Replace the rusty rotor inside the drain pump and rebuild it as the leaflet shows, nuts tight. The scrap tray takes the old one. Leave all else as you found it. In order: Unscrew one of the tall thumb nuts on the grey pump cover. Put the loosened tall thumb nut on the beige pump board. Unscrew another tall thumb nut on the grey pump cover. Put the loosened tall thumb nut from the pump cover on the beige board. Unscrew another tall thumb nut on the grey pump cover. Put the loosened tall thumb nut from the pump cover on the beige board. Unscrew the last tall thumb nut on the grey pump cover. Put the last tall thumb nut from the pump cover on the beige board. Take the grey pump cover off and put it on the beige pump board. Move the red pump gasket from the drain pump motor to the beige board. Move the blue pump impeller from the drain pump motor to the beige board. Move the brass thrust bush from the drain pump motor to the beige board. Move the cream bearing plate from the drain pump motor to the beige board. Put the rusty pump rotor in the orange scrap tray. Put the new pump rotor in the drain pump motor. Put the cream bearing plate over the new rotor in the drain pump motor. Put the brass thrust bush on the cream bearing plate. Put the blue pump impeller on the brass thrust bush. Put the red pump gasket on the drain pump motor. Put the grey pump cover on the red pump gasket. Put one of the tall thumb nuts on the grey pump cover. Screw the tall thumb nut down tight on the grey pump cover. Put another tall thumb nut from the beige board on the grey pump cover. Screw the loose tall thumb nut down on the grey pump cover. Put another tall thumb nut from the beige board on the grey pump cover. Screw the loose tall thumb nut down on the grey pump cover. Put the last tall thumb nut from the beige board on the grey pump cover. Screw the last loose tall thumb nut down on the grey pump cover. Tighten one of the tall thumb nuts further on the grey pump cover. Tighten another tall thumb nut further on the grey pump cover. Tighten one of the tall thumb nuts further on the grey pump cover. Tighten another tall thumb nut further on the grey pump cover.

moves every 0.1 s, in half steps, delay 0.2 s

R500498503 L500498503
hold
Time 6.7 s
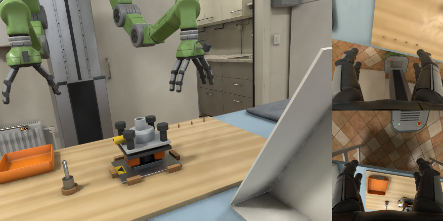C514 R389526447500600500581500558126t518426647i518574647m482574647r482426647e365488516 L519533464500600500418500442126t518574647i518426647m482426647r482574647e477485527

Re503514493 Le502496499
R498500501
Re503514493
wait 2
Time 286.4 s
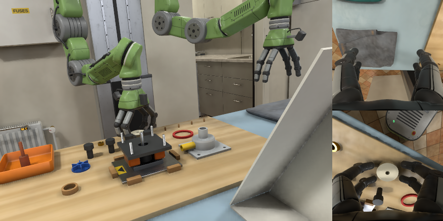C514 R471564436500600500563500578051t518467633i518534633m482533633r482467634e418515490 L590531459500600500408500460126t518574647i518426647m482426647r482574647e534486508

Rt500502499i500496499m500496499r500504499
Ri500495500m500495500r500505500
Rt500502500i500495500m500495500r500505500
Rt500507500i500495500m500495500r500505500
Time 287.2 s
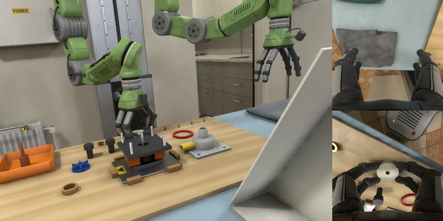C514 R471564436500600500563500578032t518476631i518524631m482524631r482476631e418515490 L590531459500600500408500460126t518574647i518426647m482426647r482574647e534486508

Rt500509495i500484491m500484491r500517491
Ri500485492m500485492
Rt501508496i500485493m500485493r500517492
hold
Ri500485493m500484493
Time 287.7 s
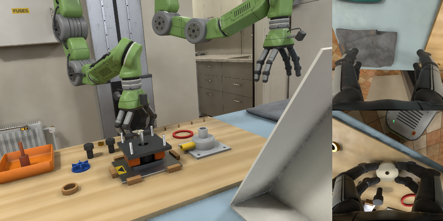C514 R471564436500600500563500578031t518475630i518523630m482523630r482475631e418515490 L590531459500600500408500460126t518574647i518426647m482426647r482574647e534486508

Rt500508497m500484492r500518491
Ri500485493r500519491
Ri500484492r500520490
Rt499508496m500483491
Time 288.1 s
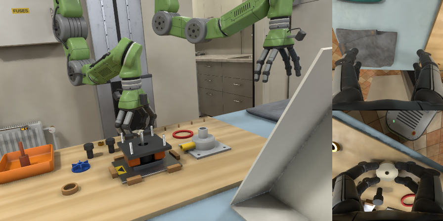C514 R471564436500600500563500578030t519476630i518522630m482523630r482475631e418515490 L590530459500600500408500460126t518574647i518426647m482426647r482574647e534486508

R498496501t499509496i500483491m500482491
R498494501r500521489
R498490501
R498486501t500510495i500482491m500481490
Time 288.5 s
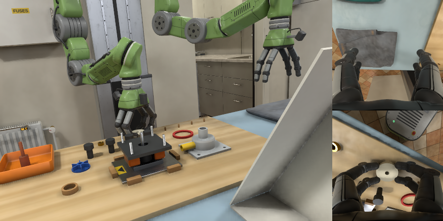C514 R471563436500600500563500578030t518476630i518522630m482523630r482475631e418515490 L590531459500600500408500460126t518574647i518426647m482426647r482574647e534486508

R498480501
R497476500i500481490r500522488
R500468493500502500500m500480490r500523488
R501460484500504500500t500511494m500480489
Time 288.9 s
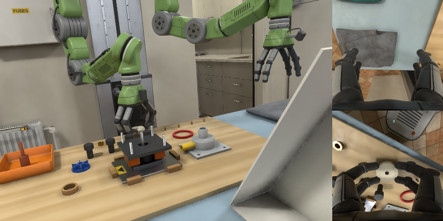C514 R471559436500600500563500578030t519476630i518522630m482523630r482475631e418514490 L590531459500600500408500460126t518574647i518426647m482426647r482574647e534486508

R505448465500510500500
R508442445500516500500
R514446424500520500500
R520452405501524502500
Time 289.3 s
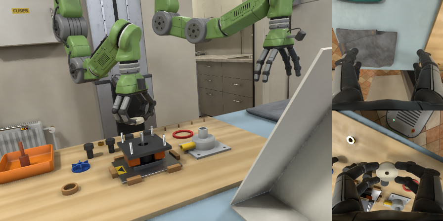C514 R472547426500600500570500571030t519476630i518522630m482523630r482475631e424511483 L590530459500600500408500460126t518574647i518426647m482426647r482574647e534486508

R519456398500528500500
R517460400499528498500
R514472409498524501500
R513484417498522501500
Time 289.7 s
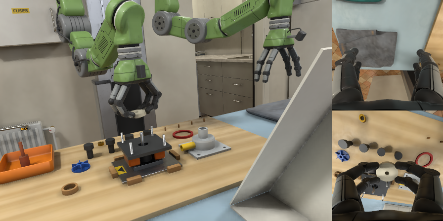C514 R477539406500600501582500558030t519476630i518522630m482523630r482475631e435504465 L591531459500600500408500460126t518574647i518426647m482426647r482574647e534486508

R511492429497520500500
R510498441498516497500
R509504457499512498500
R504506470497510500500
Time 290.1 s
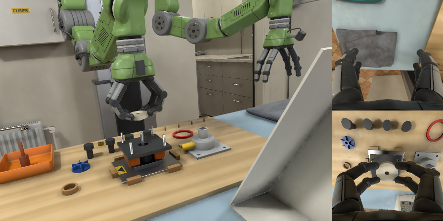C514 R480537390499600501589500545030t519476630i518522630m482523630r482475631e441499452 L591530459500600500408500460126t518574647i518426647m482426647r482574647e534486509

R500510486
R499514498
R498512504
R498506504
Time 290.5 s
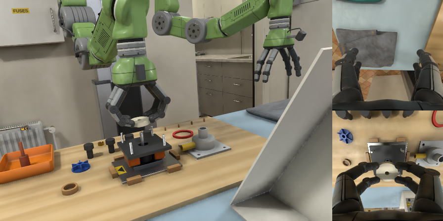C514 R480540385499600500591500541030t519476630i518522630m482523630r482475631e442499449 L591531459500600500408500460126t518574647i518426647m482426647r482574647e534486509

R498502501
hold
hold
hold
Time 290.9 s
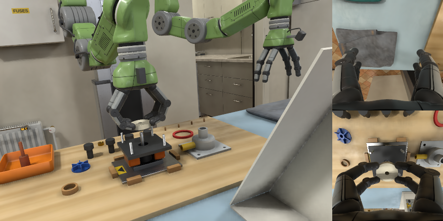C514 R480541385500600500591500541030t519476630i518522630m482523630r482475631e442499449 L590531459500600500408500460126t518574647i518426647m482426647r482574647e534486509

R498500504
R499500506
R498504504
R498506501
R498508501
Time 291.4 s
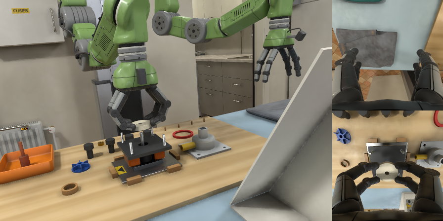C514 R480542386500600500591500541030t519476630i518522630m482523630r482475631e442500450 L590530459500600500408500460126t518574647i518426647m482426647r482574647e534486509

R498510501
R498510501i501481490m501480489r501523487
R500510503
R498516504
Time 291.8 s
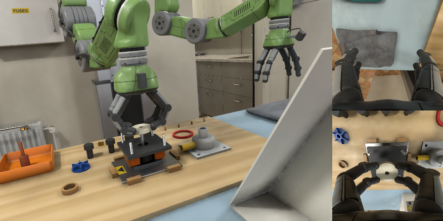C514 R481544386500600500591500541030t519476630i518522630m482523630r482475631e442500450 L590531459500600500408500460126t518574647i518426647m482426647r482574647e534486509

R497520502
R498522501i501481490m501480489r501523487
R498522501i501481490m501480489r501523487
R498516501i501481490m501480489r501523487
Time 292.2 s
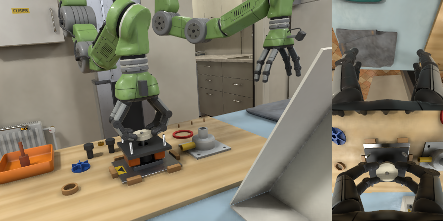C514 R481549386499600500591500541030t519477630i518522630m482523630r482475631e441501451 L590530459500600500408500460126t518574647i518426647m482426647r482574647e534486509

R497510502i501481490m501480489r501523487
R497506502i501481490m501480489r501523487
Ri501481490m501480489r501523487
R498502501i501481490m501480489r501523487
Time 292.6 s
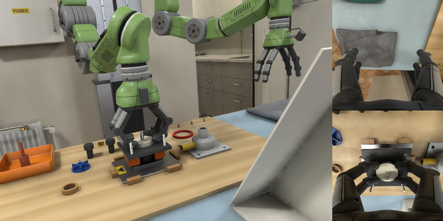C514 R480551386500600500591500541030t519477630i518522630m482523630r482475631e441502451 L590530459500600500408500460126t518574647i518426647m482426647r482574647e534486509

Ri501481490m501480489r501523487
Ri502481490m501480489r501523487
Ri502481490m502480489r502523487
Rt500508496i501485493m501484492r501518491
Rt500503499i500495498m500494498r500507498
Rt500499500i500501500m500501500r500500501
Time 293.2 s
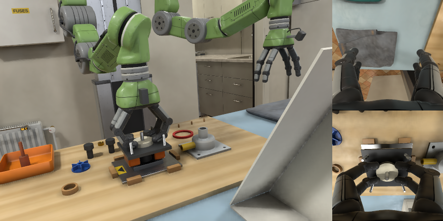C514 R481551386499600500591501541030t519477630i518522630m482523630r482475631e441502451 L590531459500600500408500460126t518574647i518426647m482426647r482574647e534486509

Rt500498500r500499500
Rt500497500i500502500m500502500r500498500
Rt500497500i500503500m500503500r500497500
Rt500494500i500508500m500507500r500494500
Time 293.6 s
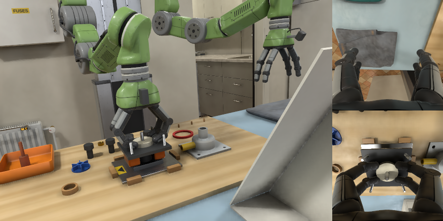C514 R481552386500600500591500541032t519475629i518523630m482524630r482473631e441502451 L591531459500600500408500460126t518574647i518426647m482426647r482574647e534486509

Rt500492504i500511503m500510503r500490504
Rr500489505
Ri500505503r500490505
Rr500492504
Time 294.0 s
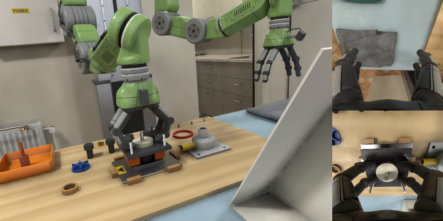C514 R481551386500600500591500541050t519467632i518533632m482533633r482467633e441502451 L591530459500600500408500460126t518574647i518426647m482426647r482574647e534486509

Rr500492504
R496502501t499500500
hold
R496502501
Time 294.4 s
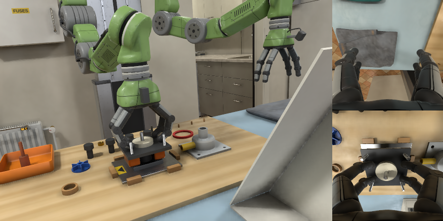C514 R481551386500600499591501541053t519466634i518535634m482534633r482464635e441502451 L591531460500600500408500460126t518574647i518426647m482426647r482574647e534486509

R496498501
R496490501
R496472501
R497454502r500503498
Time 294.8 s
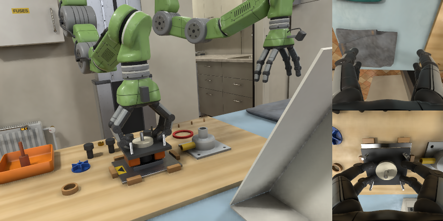C514 R481550386499600500591501541053t518466633i518535634m482534633r482460637e441502451 L591531459500600500408500460126t518574647i518426647m482426647r482574647e534486509

R497448502r500506496
R497454502
R498472501r500504498
hold
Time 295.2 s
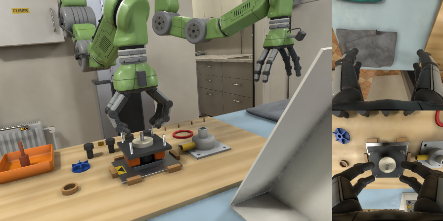C514 R480540386500600500591500541053t518466633i518535634m482534633r482464634e442499449 L590530459500600500408500460126t518574647i518426647m482426647r482574647e534486509

Rr500501500
hold
hold
R497498502
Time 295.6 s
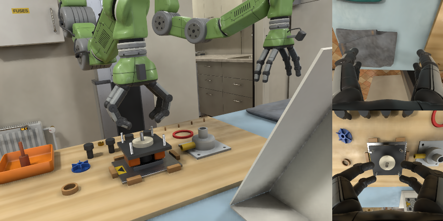C514 R481539386500600500591500541053t518466633i518535634m482534633r482465634e442499449 L591531459500600500408500460126t518574647i518426647m482426647r482574647e534486509

R490494510t500505497i500494497m500494497r500506497
R479488519t500511497i500489497m500488497r500511497
R465488534t500503500i500495499m500495499r500505499
R448494551t500508497i500485493m500485493r500515493
R434504566t500498499i500496499m500497499r500504499
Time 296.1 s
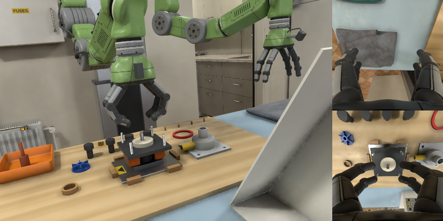C514 R478537388500600500591500541039t518473631i518528631m482527631r482472631e439500453 L591531459500600500408500460126t518574647i518426647m482426647r482574647e534486509

R424512576t500504499i500497500m500497500r500503500
R421520578t500506498i500495499m500496499r500504499
R424532576t500514495i500484492m500484493r500516492
R432538570t500499500i500500501m500500501r500500501
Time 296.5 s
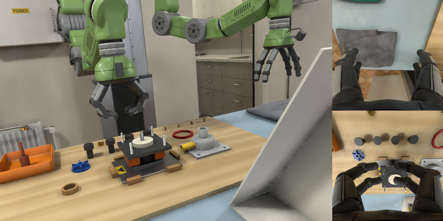C514 R463539403500600499591500541031t518475630i518522630m482522630r482478630e428506469 L590530459500600500408500460126t518574647i518426647m482426647r482574647e534486509

R440538560t500496502i500506503m500506503r500494503
R453538548t500494504
R467540536
R477538523
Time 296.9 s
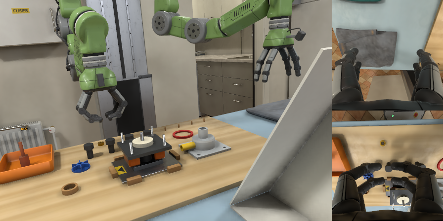C514 R449546417500600499591500541025t518478630i518519630m482519629r482481630e420512485 L590530459500600500408500460126t518574647i518426647m482426647r482574647e534486508

R489532513
R496522505
R498510501
hold
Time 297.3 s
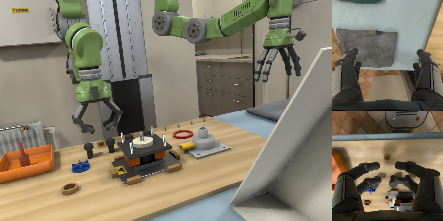C514 R446555421500600500591500541028t518478631i518522630m482522630r482478630e418514490 L590530459500600500408500460126t518574647i518426647m482426647r482574647e534486508

hold
R500516503
R498534501
R497536500
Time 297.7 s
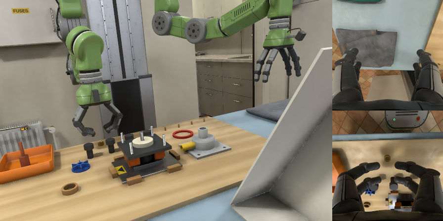C514 R446555421500600500591500541028t518478631i518522630m482522630r482478630e417514490 L590530459500600500408500460126t518574647i518426647m482426647r482574647e534486508

R498528501
R498520501
R498514501
R498510501
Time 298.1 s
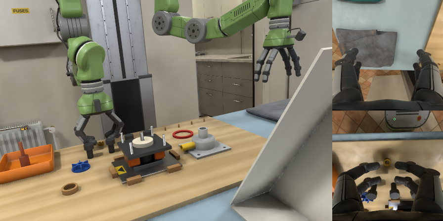C514 R446563421500600500591500541028t518478631i518522630m482522630r482478630e417515491 L590530459500600500408500460126t518574647i518426647m482426647r482574647e534486508

R498508501
hold
hold
hold
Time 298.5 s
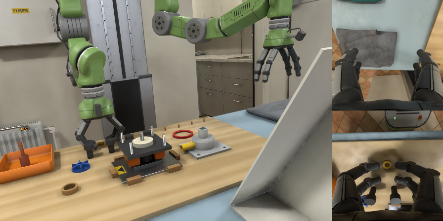C514 R446565421500600500591500541028t518478631i518522630m482522630r482478630e417516491 L590530459500600500408500460126t518574647i518426647m482426647r482574647e534486508

Rt500506499i500495500m500495500r500505500
hold
Rt500505500
Rt500503500i500495500m500495500r500505500
Ri500495500m500495500r500505500
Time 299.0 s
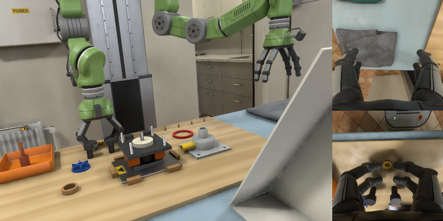C514 R446565421500600500591500541019t518483630i518518630m482518630r482482630e417516491 L590530459500600500408500460126t518574647i518426647m482426647r482574647e534486508

Rt500502500i500495500
Rt500503500i500495500m500495500r500505500
Rt500498500i500501500m500495500r500505500
Ri500501500
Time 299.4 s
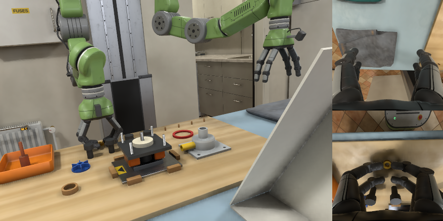C514 R446565421500600500591500541013t518485631i518514631m482513630r482487630e417516491 L590530459500600500408500460126t518574647i518426647m482426647r482574647e534486508

Rm500495500r500505500
Rm500495500r500505500
Rm500495500r500505500
Rt500504499i500496498m500497498r500503498
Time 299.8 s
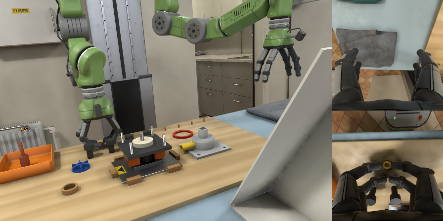C514 R446565421500600500591500541016t518483630i518515631m482508630r482492630e417516491 L590531459500600500408500460126t518574647i518426647m482426647r482574647e534486508

Rt500510496i500487493m500490493r500510493
Rt500514493i500481489m500483488r500517488
Rt500511495i500485492m500487491r500513491
R500496503i500484491m500486491r500514491
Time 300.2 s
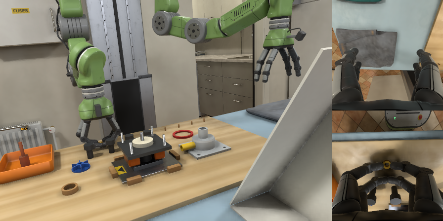C514 R446565421500600500591500541012t518485630i518513630m482506629r482494629e417516491 L590530459500600500408500460126t518574647i518426647m482426647r482574647e534486508

R500492503t501511494i500483491
R498490501t501512493i500482489m500485490r500515490
R498484501t500512492i500482489m500484489r500516489
R498478501t500513492i500481488m500483489r500517489
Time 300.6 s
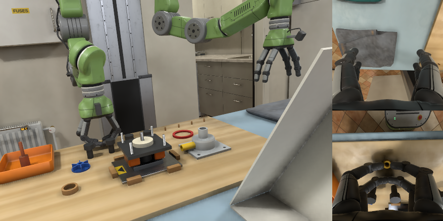C514 R446563421500600500591500541011t519486631i518513631m482506629r482494630e417516491 L590531459500600500408500460126t518574647i518426647m482426647r482574647e534486508

R498468501
R498458501t500514491i500480487m500483488r500517488
R509446491500496500500
R526438474500490500500
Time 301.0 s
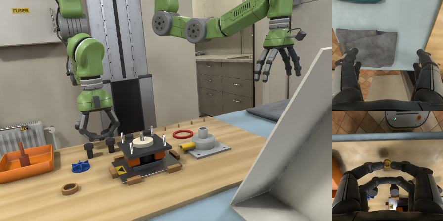C514 R446557421500600500591500541011t519486631i518513631m482505629r482495629e417515490 L590530459500600500408500460126t518574647i518426647m482426647r482574647e534486508

R548438451500484500500
R566446431503476500500
R578454420503472500500
R581460418500470500500
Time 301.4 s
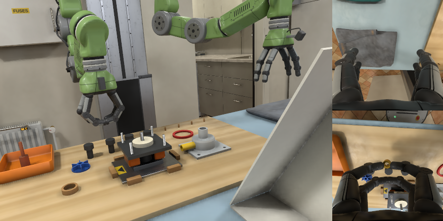C514 R455544411499600500586500552011t518486631i518513631m482505629r482495629e424509476 L590530459500600500408500460126t518574647i518426647m482426647r482574647e534486508

R578468420499472498500
R573480426498474497500
R565492436496476498500
R553498447496480498500
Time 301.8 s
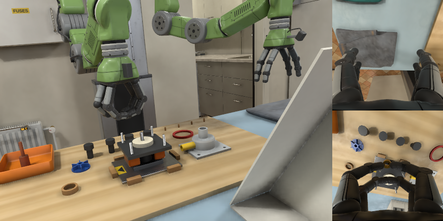C514 R473538393499600501573500569011t518486631i518513631m482505629r482495629e437500456 L591531459500600500408500460126t518574647i518426647m482426647r482574647e534486509

R539502458499484498500
R526510471499490498500
R514516485498494497500
R504516495
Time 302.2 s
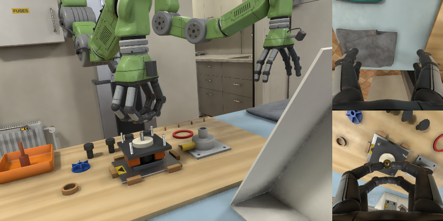C514 R483539383499600501564500577011t518486631i518513631m482505629r482495629e444495446 L591531459500600500408500460126t518574647i518426647m482426647r482574647e534486509

R497514500
R497508502
R497504502t501514490
R497502502
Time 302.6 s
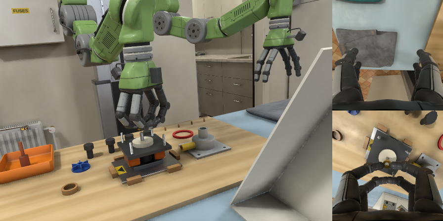C514 R484542383500600500563500578011t518486631i518513631m482505629r482495629e444496446 L590530459500600500408500460126t518574647i518426647m482426647r482574647e534486509

hold
hold
hold
R500498500
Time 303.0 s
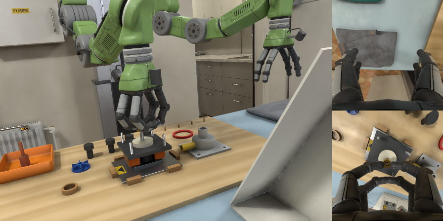C514 R484542383500600500563500578011t520486631i518513631m482505629r482495629e444497447 L591531459500600500408500460126t518574647i518426647m482426647r482574647e534486509

R502500499
R500504500
R498506501
R500508503
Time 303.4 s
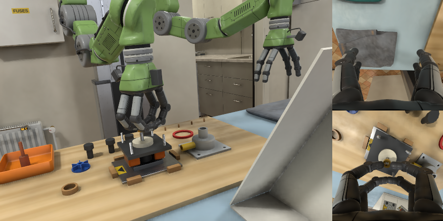C514 R484543382500600500563500578011t520486631i518513631m482505629r482495629e444496446 L590531459500600500408500460126t518574647i518426647m482426647r482574647e534486509

R500510503
R497510502t499515489i501480488
R497512502
R497516502
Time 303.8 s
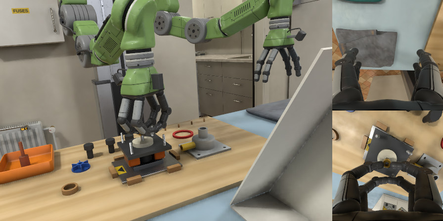C514 R484545382500600500563500578011t519486631i518513631m482505629r482495629e444497447 L590531459500600500408500460126t518574647i518426647m482426647r482574647e534486509

R498518501
R498514501t499514490i501479487
Ri501479486
Rt500513491i501479487
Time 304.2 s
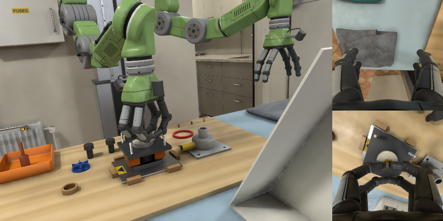C514 R484548382500600500563500578011t519487630i518514632m482505629r482495629e444498447 L590530459500600500408500460126t518574647i518426647m482426647r482574647e534486509

R497504502i501479487
Ri501479487
Ri501479487
Rt500510493i501484490m500487491r500514491
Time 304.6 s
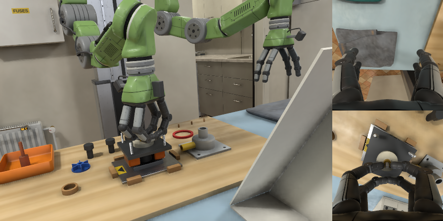C514 R484548382500600500563500578011t519487630i518514631m482505629r482495629e444498447 L590531459500600500408500460126t518574647i518426647m482426647r482574647e534486509

Rt500504498i500494498m500495498r500505498
Rt500499500i500500501m500500501r500500501
Rt500499500i500501500m500501500r500499500
Rt500498500i500503500m500502499r500498499
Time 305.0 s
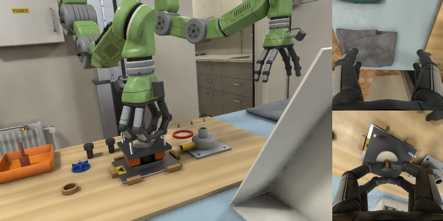C514 R484548382500600500563500578011t519486631i518513631m482506630r482494630e444498447 L590531459500600500408500460126t518574647i518426647m482426647r482574647e534486509

Rt500497500i500504500m500502499r500498499
Rt500494500i500507500m500507499r500493499
Rt500490500i500510500m500514501r500486501
Rt500494500i500506500m500513501r500487501
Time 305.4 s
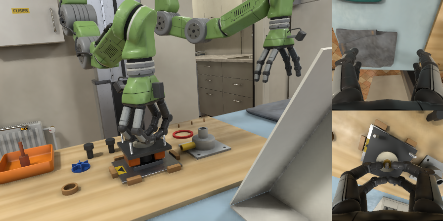C514 R484549382500600500563500578019t519483630i518517631m482509629r482491630e444498447 L591531459500600500408500460126t518574647i518426647m482426647r482574647e534486509

Rt500498500
Ri500500499
Rm500502500r500498500
hold
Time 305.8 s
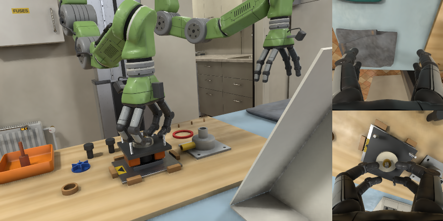C514 R484549382500600500563500578030t519477630i518523631m482522630r482478631e444498447 L590530459500600500408500460126t518574647i518426647m482426647r482574647e534486509

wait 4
R498496501
hold
R498492501
R498484501
R498472501
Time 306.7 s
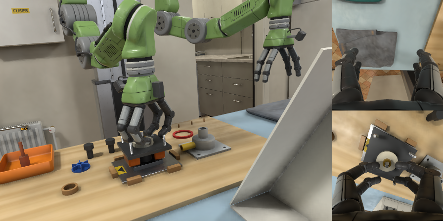C514 R484548382500600500563500578029t519477630i518523630m482522630r482478631e444498447 L590531459500600500408500460126t518574647i518426647m482426647r482574647e534486509

R497464502
R497462502
R498464501
R498478501
